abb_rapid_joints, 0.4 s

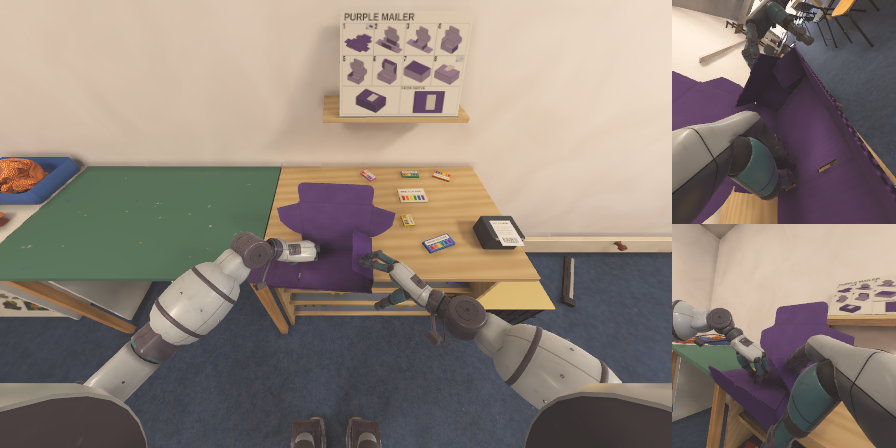R joints -5 55 -31 122 122 -4 -60, 418 -108 891, 24 68 -69, 76 31 57, 119, tips 21 -13 152, 30 128 154, 6 130 154. L joints 15 36 -31 112 52 -50 -57, 554 104 825, 46 -3 -89, -15 98 -11, 0, tips 23 -47 152, 31 -64 153, 7 -63 154. Torso joints 567. Base. Head 0 50. Camera 104 0 1543, 64 0 -77, 0 -100 0
T_ROB_R: MoveAbsJ [-5.2,55.0,-31.2,122.1,121.9,-3.7,-59.8], vmax, fine, tool0;
T_ROB_R: g_MoveTo 119.0;
T_ROB_R: Set_thumb [21.1,-13.1,152.0];
T_ROB_R: Set_index [29.8,128.5,153.9];
T_ROB_R: Set_middle [6.2,130.1,154.1];
T_ROB_L: MoveAbsJ [15.1,36.3,-30.6,111.6,52.0,-49.5,-57.1], vmax, fine, tool0;
T_ROB_L: g_MoveTo 0.0;
T_ROB_L: Set_thumb [23.2,-47.1,152.1];
T_ROB_L: Set_index [30.9,-64.3,153.0];
T_ROB_L: Set_middle [7.0,-63.4,153.7];
Set_torso [567.2];
Set_base [0.0,0.0,0.0];
Set_head [0.0,50.1];

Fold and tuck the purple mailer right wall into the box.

T_ROB_R: MoveAbsJ [-12.3,45.2,-24.5,122.7,119.4,-0.8,-62.5], vmax, fine, tool0;
T_ROB_R: g_MoveTo 81.3;
T_ROB_R: Set_thumb [21.7,15.5,157.5];
T_ROB_R: Set_index [29.7,106.8,157.4];
T_ROB_R: Set_middle [6.2,117.9,155.1];
T_ROB_L: MoveAbsJ [15.2,35.8,-31.3,110.5,51.8,-49.3,-57.8], vmax, fine, tool0;
T_ROB_L: Set_thumb [25.5,-76.4,139.5];
T_ROB_L: Set_index [29.1,-47.7,145.3];
T_ROB_L: Set_middle [7.1,-54.8,149.2];
Set_torso [565.8];
Set_base [0.0,0.1,0.0];
